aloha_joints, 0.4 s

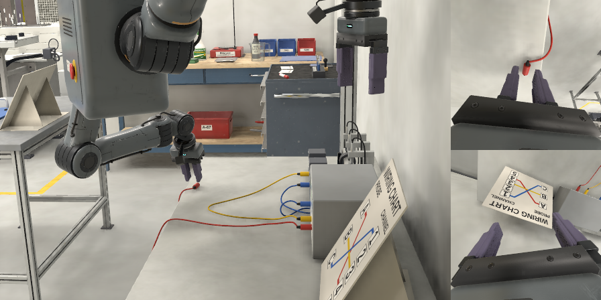R joints -10 135 20 120 -68 40 140, 389 -367 453, 0 0 -100, 0 100 0, 94. L joints -22 -1 28 119 -4 -79 28, 320 464 48, 25 28 -93, -75 66 0, 28. Torso joints 559. Base. Camera -266 -1352 643, 35 90 -26, 93 -37 -3
[-0.385, -0.016, 0.481, 2.078, -0.065, -1.371, 0.486, 0.29, -0.171, 2.361, 0.346, 2.090, -1.192, 0.701, 2.444, 1.00, 0.559, 0.000, 0.000, 0.000]

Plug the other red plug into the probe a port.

[-0.385, -0.010, 0.481, 2.074, -0.061, -1.369, 0.490, 0.29, -0.171, 2.361, 0.346, 2.090, -1.192, 0.701, 2.444, 1.00, 0.559, 0.000, 0.000, 0.000]
